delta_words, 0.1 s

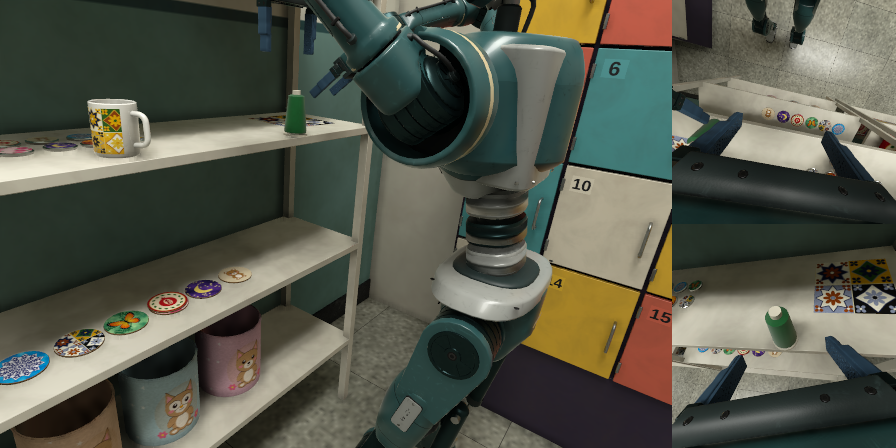R -20 84 1121, -67 69 27, 38 0 92, 110. L -93 -9 903, 0 100 0, -60 0 -80, 110. Camera 1302, 2 36 93, 100 -7 0

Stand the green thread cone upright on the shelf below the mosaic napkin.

R left 1 down 1 away 1 tipaway 0 close 22 L right 0
